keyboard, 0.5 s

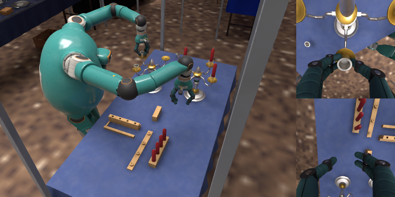R 162 872 969, 0 100 0, -97 0 26, 43, tips 0 -31 145, 12 30 147, -12 30 146. L -55 900 1498, 0 100 0, -85 0 -53, 19, tips 0 18 145, 12 -17 146, -12 -18 146. Base. Camera 1883, -1 66 75, 100 2 0

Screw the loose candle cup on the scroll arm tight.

L> e14 x15
